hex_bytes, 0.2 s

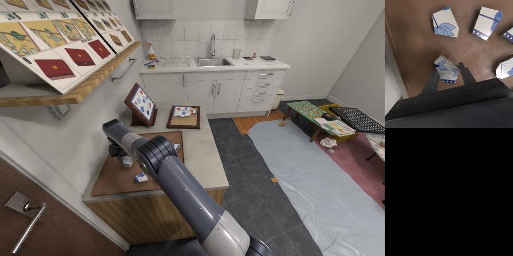R -349 620 484, 0 100 0, 92 0 38, 50. Base. Camera 1491, 0 63 77, 100 0 0

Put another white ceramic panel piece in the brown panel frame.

7DD88B734800800800A35800800800
